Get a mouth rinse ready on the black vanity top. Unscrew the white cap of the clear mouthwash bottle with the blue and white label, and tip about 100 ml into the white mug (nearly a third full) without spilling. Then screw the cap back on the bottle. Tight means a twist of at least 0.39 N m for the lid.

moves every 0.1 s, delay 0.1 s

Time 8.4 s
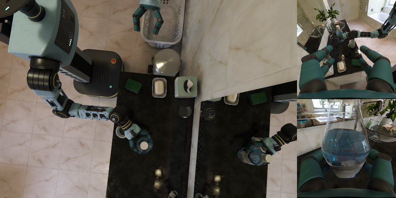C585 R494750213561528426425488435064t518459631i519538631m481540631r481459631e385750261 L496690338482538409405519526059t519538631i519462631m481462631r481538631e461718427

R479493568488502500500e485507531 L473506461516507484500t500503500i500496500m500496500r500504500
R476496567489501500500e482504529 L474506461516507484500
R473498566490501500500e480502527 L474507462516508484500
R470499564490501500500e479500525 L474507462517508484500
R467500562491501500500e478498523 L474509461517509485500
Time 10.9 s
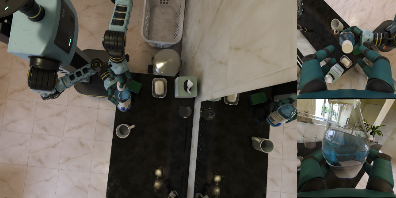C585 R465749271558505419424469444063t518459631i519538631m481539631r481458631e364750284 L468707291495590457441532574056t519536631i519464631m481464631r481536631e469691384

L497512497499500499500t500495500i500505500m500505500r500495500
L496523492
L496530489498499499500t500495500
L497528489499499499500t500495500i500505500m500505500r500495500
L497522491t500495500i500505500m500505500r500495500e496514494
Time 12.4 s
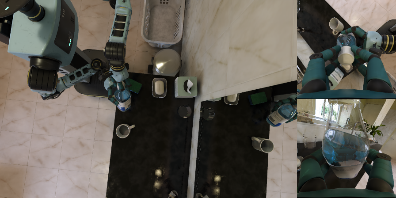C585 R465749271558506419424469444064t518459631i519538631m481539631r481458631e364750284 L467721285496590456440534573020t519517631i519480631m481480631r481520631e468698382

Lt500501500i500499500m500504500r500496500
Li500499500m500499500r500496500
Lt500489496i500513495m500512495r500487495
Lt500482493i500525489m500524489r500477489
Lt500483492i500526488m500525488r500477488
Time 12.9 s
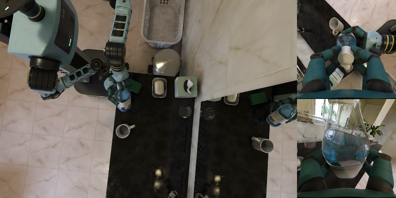C585 R465749271558506419424469444064t518459631i519538631m481539631r481458631e364750284 L467721285496590456440534573018t519516631i519481631m481482631r481516631e468698382

Lt500482492i500527487m500527487r500475487
L498499501t499480490i500529484m500529484r500472484
L498499501500495503500t499477488i500534480m500534479r500468480
L498499501500485508500t499476487i500535478m500535477r500466478
L499498501501470515500r500467478
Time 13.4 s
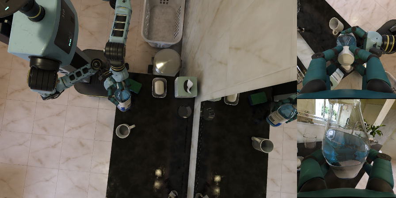C585 R465749271558506419424468443063t518459631i519538631m481539631r481458631e364750284 L466721285496590456439533572012t519513630i519485630m481485630r481513630e468698382

L499498501502455522500
L499498501502445527500
R499499501499502499500 L498498501502439530500e496510496
L498498501502438531500
L499498501502438531500
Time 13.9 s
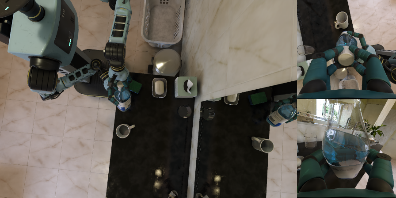C585 R465749271559506419424468443063t518459631i519538631m481540631r481459631e364750283 L466721285496590456403507522010t520512630i519486630m481486630r481513630e467700381

L499498501502438530500
L499498501502438530500e495511494
L499498501502438530500
L499498501502438530500e497506497
L500498501502439530500
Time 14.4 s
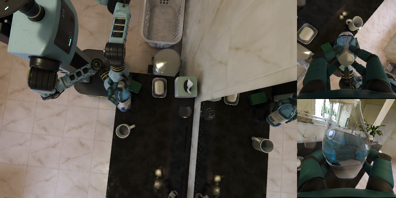C585 R465749271558505419424469444063t518459631i519538631m481540631r481459631e364750284 L467720285496590456429466438010t520512630i519486630m481486630r481513630e465704378

L500498502502439530500e499502499
L500498502502439530500e502496501
L499498502502438530500
L499498502502449525500
L499498502501468516500
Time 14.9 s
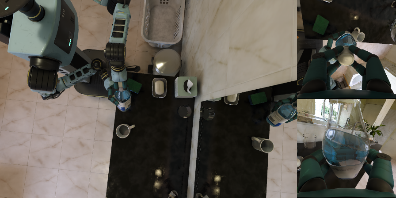C585 R465749271558505419424468444063t518459631i519538631m481540631r481459631e364750284 L467720285496590456522458412010t520512630i519486630m481486630r481513630e465704378

hold
Lt499479489i500532481m500531482r500470481
Lt499484493i500525487m500524488r500477487
hold
Rt500515499i499476496m499475495r499526496 L499498501500497501500t498486494i500522489m500522490r500479489
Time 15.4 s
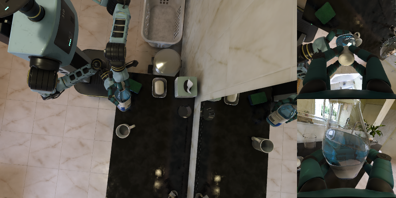C585 R465749271558505419424468444063t518459631i519538631m481540631r481459631e364750284 L467720285496590456551464422011t520512630i519485630m481486630r481513630e464705378

Rt500512500i499479497m499479497r499522498 L499498501500480509500t498488495i500518492m500517493r500483492e502496502
Rt500510500i499482498m499481497r499519498 L499499502501461519500t498490496i500515493m500514494r500486493
Rt500509500i499484498m499483498r499518499 L499499503502447526500t499492497i500513495m500513495r500488495
Rt500509500i499485498m499485498r499517499 L499499503502441529500e501499501
Rt500509500i499486499r499516499 L499498502502439530500t499491496i500515494
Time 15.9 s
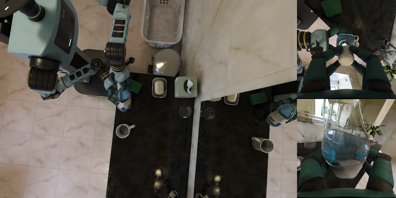C585 R465749271558505419424468444065t518458631i519539631m481540631r481458631e364750284 L467720285496590456580477445013t519513630i519484630m481485630r481514630e464705378

Rt500508500m499486499 L499498502502438531500m500514494r500486494
Ri499487499m499487499r499515499 L499499502502438531500i500514494m500513495r500487494e501499502
L499499503502439531500
Ri499487499m499487499r499515499 L499499503502439530500t499492497i500513495m500512496r500488495
Rt500508500i499487499m499487499r499515499 L499498503502442529500
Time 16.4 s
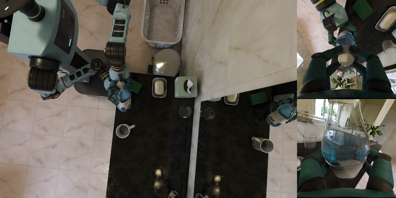C585 R465749271558505419424468444066t518458631i519539631m481540631r481457631e364750284 L467720285496589456593520531013t519513630i519484630m481485630r481514630e465705378

Ri499487499r499515499 L498496503502459521500
Ri499487499m499488499r499515499 L498495503501478511500i500512495r500489495
L498496503m500511495
Lt499494498i500510496m500509496r500491496
Lt499495499i500508498m500507498r500494498
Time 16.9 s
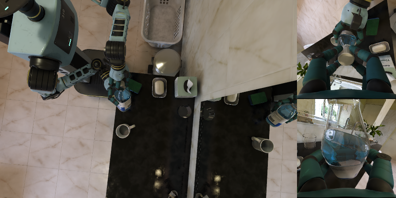C585 R465749271558505419424468444066t518457631i519539631m481540631r481457631e364750284 L467719286496589455556539573013t519513630i519484630m481485630r481514630e464707377

Lm500507498
Li500509497r500493498
Lt499495498
hold
hold
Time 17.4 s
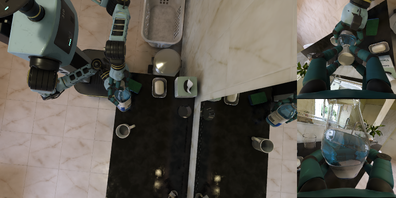C585 R465749271558505419424468444066t518457631i519539631m481540631r481457631e364750284 L467719286496589455555539574014t519514631i519484631m481484630r481515630e464707377

R499498502
hold
hold
R498498502
hold
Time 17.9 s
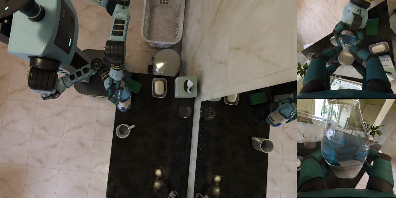C585 R465749271558505419424468444066t518457631i519539631m481540631r481457631e364750284 L467719286496589455555539573014t519514630i519484631m481484630r481515630e464707377

hold
hold
L499493504
L500486508e506489506
L500478512e509482509
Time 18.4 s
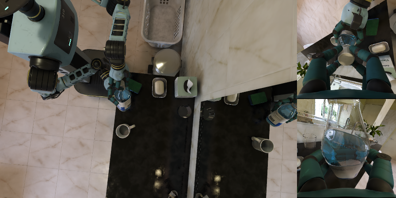C585 R465749272558505419424468444066t518457631i519539631m481540631r481457631e364750284 L467718286496589455555539573014t519514630i519484631m481484630r481515630e464707377

R498498500 L500473515e509481510
R494499492500502502500 L500470516e508480509
R489500482500504504500 L500471515e507480508
R482500471500507508500 L499475513t499493498i500511496m500509497r500491497e506482508
R478499465499510511500 L499480511t499494498i500509496m500508497r500492497e505484507
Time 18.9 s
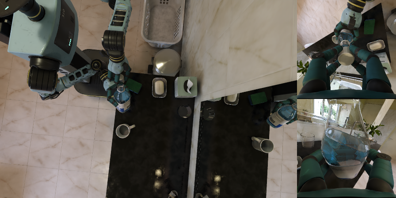C585 R464749269556507417423467445066t518457631i519539631m481540631r481457631e363749283 L468708292496589455555539573014t519514630i519484631m481484630r481515630e467699381

R477499464499513514500 L499487507t499495498i500509497m500507498r500493497e503489504
R478500466499515515500t501508500i499488499m499488499r499514499 Le502493503
R480500469500515516500
R481501471500516516500
R481500473499515516500
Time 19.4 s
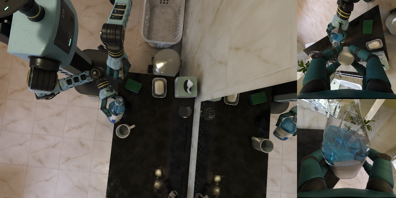C585 R455750253539515409423451459066t519457631i519539631m481540631r481457631e360747284 L468703294496589455555539573014t519514630i519484631m481484631r481514630e469694383

R479500474499515517500 L498499502
R477500475499516517500
R476502475500516517500
R477506475500516516500
R478512475500515516500
